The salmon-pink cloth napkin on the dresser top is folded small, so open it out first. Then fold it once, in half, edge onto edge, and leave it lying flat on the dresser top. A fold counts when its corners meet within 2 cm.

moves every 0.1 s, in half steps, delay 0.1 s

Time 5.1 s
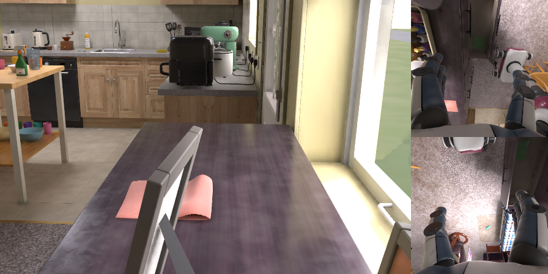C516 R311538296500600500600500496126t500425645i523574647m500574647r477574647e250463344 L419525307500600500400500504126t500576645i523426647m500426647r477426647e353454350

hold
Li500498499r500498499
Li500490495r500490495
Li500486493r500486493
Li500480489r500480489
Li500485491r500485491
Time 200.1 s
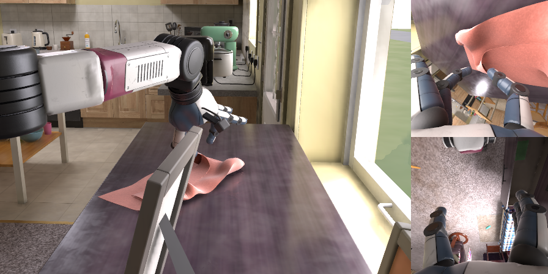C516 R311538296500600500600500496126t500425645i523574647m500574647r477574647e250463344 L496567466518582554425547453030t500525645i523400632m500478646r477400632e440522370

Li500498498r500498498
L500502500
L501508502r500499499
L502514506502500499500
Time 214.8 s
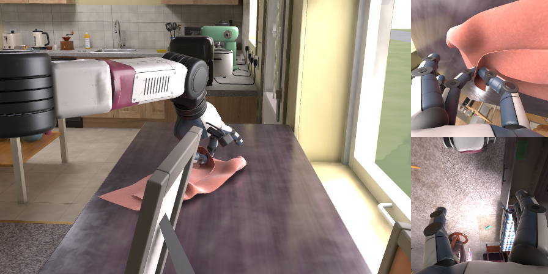C516 R311538296500600500600500496126t500425645i523574647m500574647r477574647e250463344 L498575472518582555425547453000t500507645i523422645m500493649r477423645e441524375

hold
hold
hold
hold
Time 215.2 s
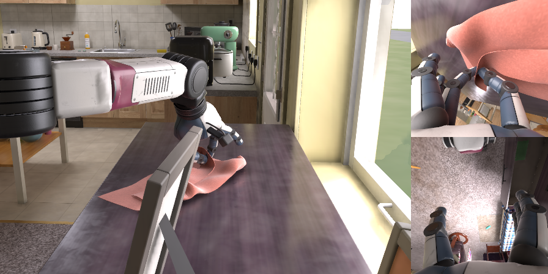C516 R311538296500600500600500496126t500425645i523574647m500574647r477574647e250463344 L498575472518582555425547453000t500507644i523422645m500493649r477423645e441524375

hold
hold
hold
hold
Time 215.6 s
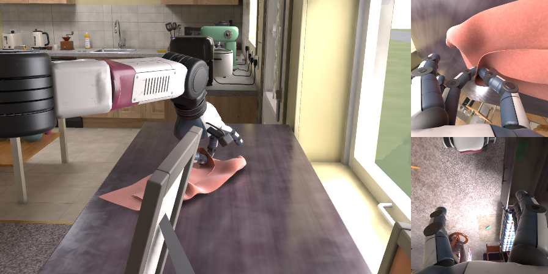C516 R311538296500600500600500496126t500425645i523574647m500574647r477574647e250463344 L498575472518582555425547453000t500507644i523422645m500493649r477423645e441524375

hold
hold
hold
hold
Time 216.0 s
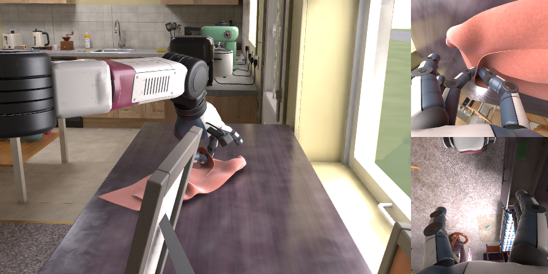C516 R311538296500600500600500496126t500425645i523574647m500574647r477574647e250463344 L498575472518582555425547453000t500507644i523422645m500493649r477423645e441524375

hold
hold
hold
hold
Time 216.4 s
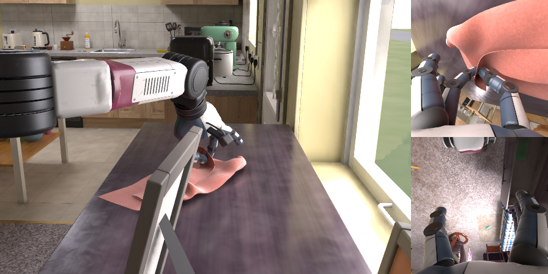C516 R311538296500600500600500496126t500425645i523574647m500574647r477574647e250463344 L498575472518582555425547453000t500507645i523422645m500493649r477423645e441524375

hold
hold
L498498501498508504500
L497494503495516507500
L495490504492524512500
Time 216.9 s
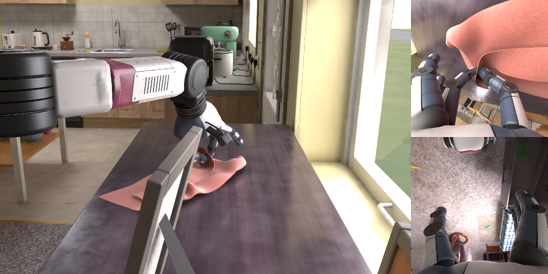C516 R311538296500600500600500496126t500425645i523574647m500574647r477574647e250463344 L498575472518582554423546456000t500507645i523422645m500493649r477423645e441524376

L495486504490530513500
L495486504489534515500
L495488504489534515500
L495488507490534513500
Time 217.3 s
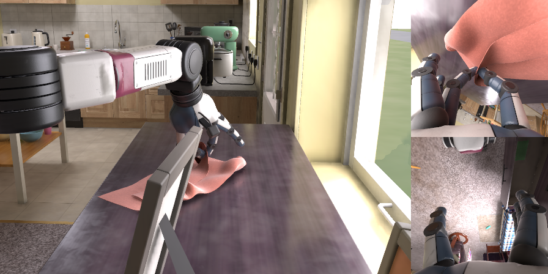C516 R311538296500600500600500496126t500425645i523574647m500574647r477574647e250463344 L497572472520588543411535472000t500507645i523422645m500493649r477423645e442523379

L495486507489534512500
L494486505491534511500
L495488504491534511500
L495488504492534512500
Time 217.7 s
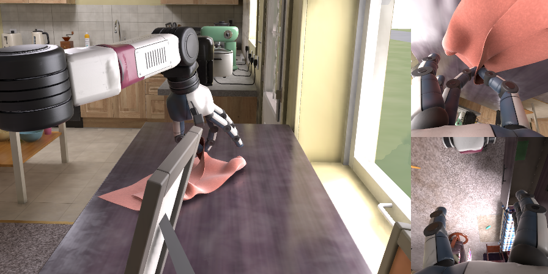C516 R311538296500600500600500496126t500425645i523574647m500574647r477574647e250463344 L496569473522592532403525493000t500507644i523422645m500493649r477423645e443523385

L494488505492536509500
L494490505492536509500
L494490505494536508500
L494490502494536508500
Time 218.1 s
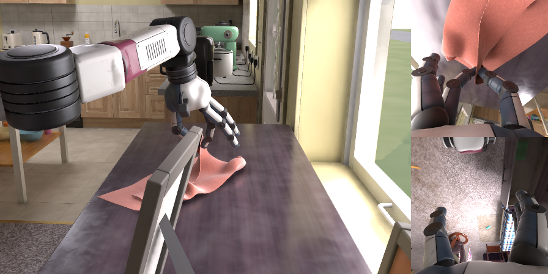C516 R311538296500600500600500496126t500425645i523574647m500574647r477574647e250463344 L495567473521595521403518517000t500507644i523422645m500493649r477423645e444524392

L494490502492534506500
L495492504492530506500
L495492504494524505500
L497494503495520504500
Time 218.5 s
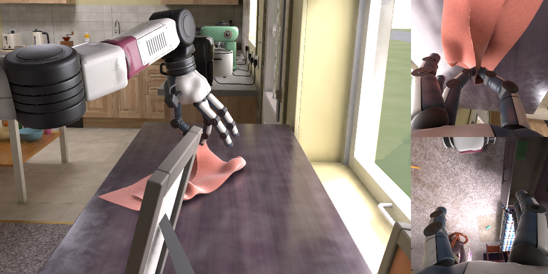C516 R311538296500600500600500496126t500425645i523574647m500574647r477574647e250463344 L494565474520597512409514539000t500507644i523422645m500493649r477423645e444525399

L498496501497514503500
L498498501498508501500
hold
hold
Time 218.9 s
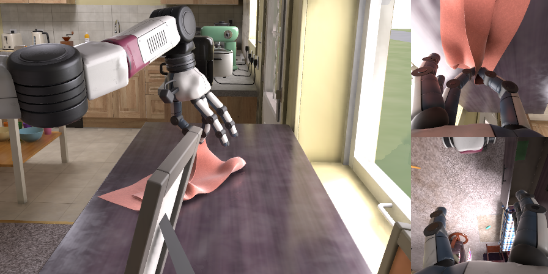C516 R311538296500600500600500496126t500425645i523574647m500574647r477574647e250463344 L493564474520598508413514547000t500507644i523422645m500493649r477423645e443526402

hold
hold
hold
hold
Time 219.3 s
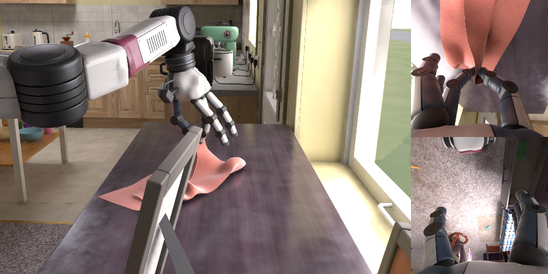C516 R311538296500600500600500496126t500425645i523574647m500574647r477574647e250463344 L493564474520598508413514547000t500507644i523422645m500493650r477423645e443526402

hold
hold
hold
hold
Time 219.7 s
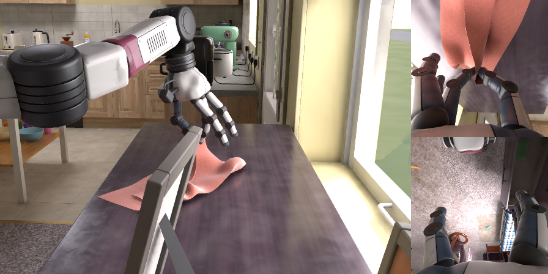C516 R311538296500600500600500496126t500425645i523574647m500574647r477574647e250463344 L493564474520598508413514547000t500506644i523422645m500493650r477423645e443526402

hold
hold
hold
hold
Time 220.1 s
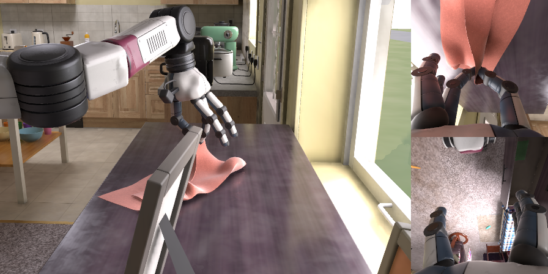C516 R311538296500600500600500496126t500425645i523574647m500574647r477574647e250463344 L493564474520598508413514547000t500506644i523422645m500492650r477423645e443526402

hold
hold
hold
hold
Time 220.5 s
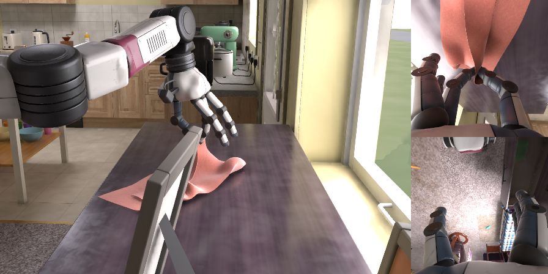C516 R311538296500600500600500496126t500425645i523574647m500574647r477574647e250463344 L493564474520598508413514547000t500506644i523422645m500492650r477423645e443526402

hold
hold
hold
hold
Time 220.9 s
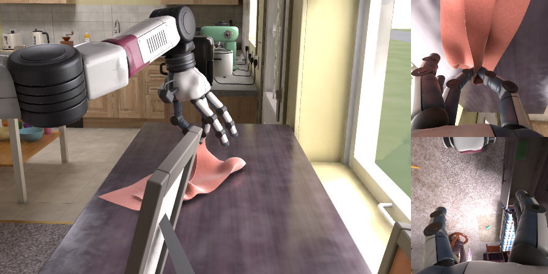C516 R311538296500600500600500496126t500425645i523574647m500574647r477574647e250463344 L493564474520598508413514547000t500506644i523422645m500492650r477423645e443526402

hold
hold
hold
hold
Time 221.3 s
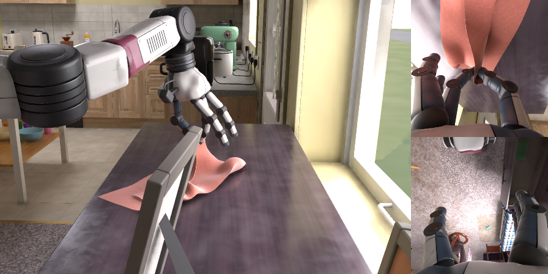C516 R311538296500600500600500496126t500425645i523574647m500574647r477574647e250463344 L493564474520598508413514547000t500506644i523422645m500492650r477423645e443526402

hold
hold
hold
hold
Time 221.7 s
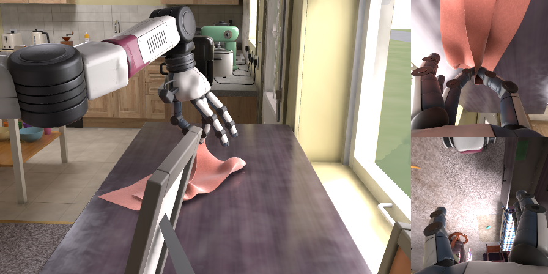C516 R311538296500600500600500496126t500425645i523574647m500574647r477574647e250463344 L493564474520598508413514547000t500506644i523422645m500492650r477423645e443526402

hold
hold
hold
hold
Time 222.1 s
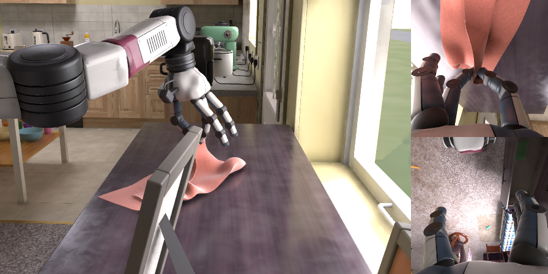C516 R311538296500600500600500496126t500425645i523574647m500574647r477574647e250463344 L493564474520598508413514547000t500506644i523422645m500492650r477423645e443526402

hold
hold
hold
hold
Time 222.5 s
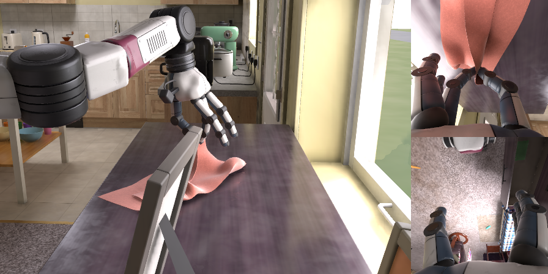C516 R311538296500600500600500496126t500425645i523574647m500574647r477574647e250463344 L493564474520598508413514547000t500506644i523422645m500492650r477423645e443526402

hold
hold
hold
hold
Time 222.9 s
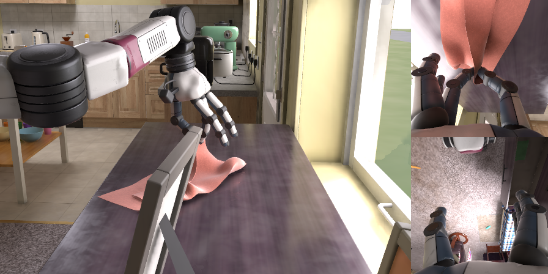C516 R311538296500600500600500496126t500425645i523574647m500574647r477574647e250463344 L493564474520598508413514547000t500506644i523422645m500492650r477423645e443526402

hold
hold
hold
hold
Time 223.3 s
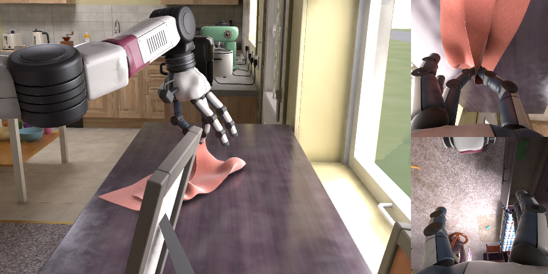C516 R311538296500600500600500496126t500425645i523574647m500574647r477574647e250463344 L493564474520598508413514547000t500506644i523422645m500492650r477423645e443526402

hold
hold
hold
hold
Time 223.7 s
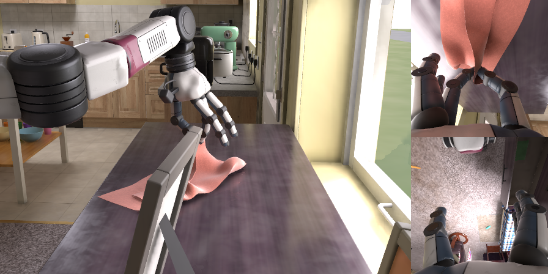C516 R311538296500600500600500496126t500425645i523574647m500574647r477574647e250463344 L493564474520598508413514547000t500506644i523422645m500492650r477423645e443526402

hold
hold
hold
hold
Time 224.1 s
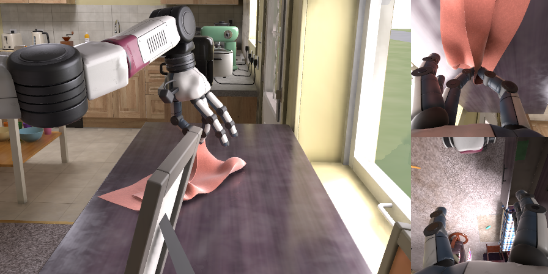C516 R311538296500600500600500496126t500425645i523574647m500574647r477574647e250463344 L493564474520598508413514547000t500506644i523422645m500492650r477423645e443526402

hold
hold
hold
hold
